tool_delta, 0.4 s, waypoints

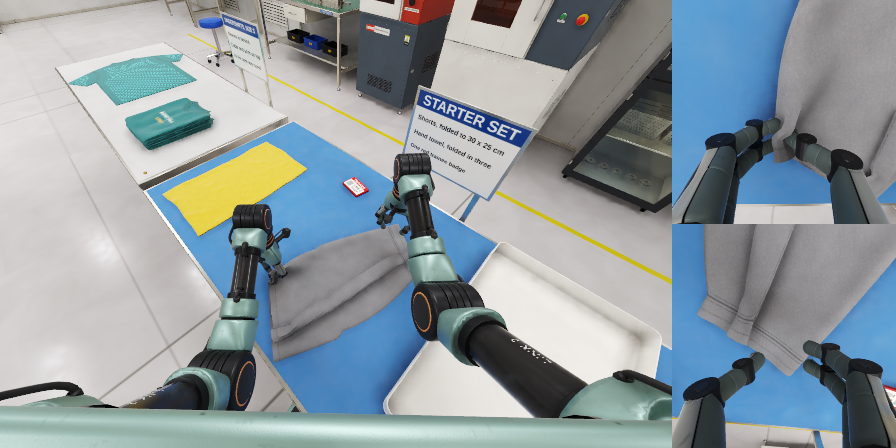R 178 614 476, 1 100 4, -84 -1 55, 41, tips 0 -30 146, 12 29 147, -12 29 147. L -177 679 355, 5 100 -5, 74 -7 -67, 2, tips 0 9 143, 12 -11 145, -12 -11 145. Base. Head 1 51. Camera 714, 0 78 62, 100 0 0

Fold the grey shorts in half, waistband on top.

R490506519502503531502t500499500i500501500m500501500 L500500500500500500498t500484492i500513495m500513495 B500500500
